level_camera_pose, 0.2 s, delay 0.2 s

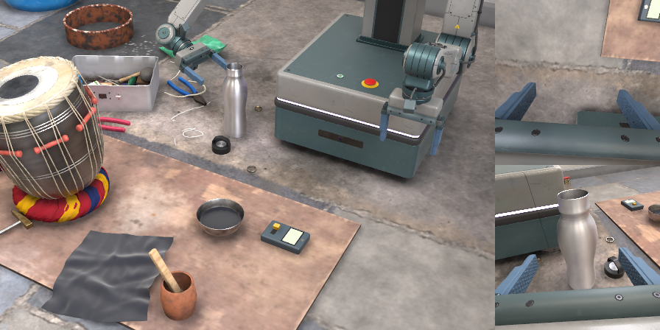R -104 954 1771, 72 30 -63, -66 0 -75, 109. L 377 836 1223, 0 100 0, -87 0 49, 110. Camera 1137, 0 59 80, 100 0 0
R474739693572530437434500425109 L594709556500600500413500549110

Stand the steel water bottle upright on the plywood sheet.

R479747689572530437434500425109
